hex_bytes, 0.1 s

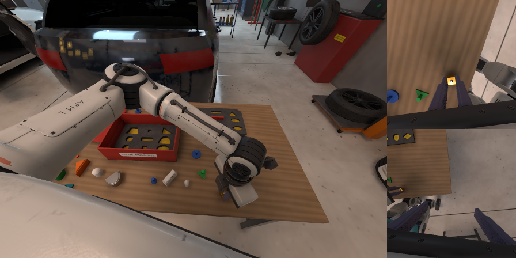R 442 187 64, 0 100 0, 96 0 -29, 128. L 107 493 130, 0 100 0, 35 0 -94, 20. Base. Head 17 49. Camera 520, 0 76 65, 100 0 0

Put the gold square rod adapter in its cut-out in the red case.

8008008008008008000007BA7AA78C800800847FF3800800800800800
